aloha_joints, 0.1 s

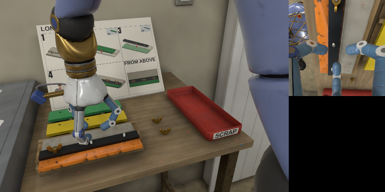R joints 1 22 9 115 -5 43 53, 463 48 75, 0 0 -100, 74 -67 0, 38, tips 0 -27 132, 23 13 133, -23 13 132. Torso joints 530. Base. Camera 57 170 381, 74 -49 -46, -57 -82 -2
[0.017, 0.387, 0.162, 2.013, -0.094, 0.750, 0.934, 0.27, 0.000, -0.027, 0.132, 0.023, 0.013, 0.133, -0.023, 0.013, 0.132, 0.530, 0.000, 0.000, 0.000]

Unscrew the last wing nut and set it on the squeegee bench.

[-0.185, 0.425, 0.084, 1.940, -0.052, 0.781, 1.440, 0.27, 0.000, -0.027, 0.132, 0.023, 0.013, 0.133, -0.023, 0.014, 0.132, 0.530, 0.000, 0.000, 0.000]
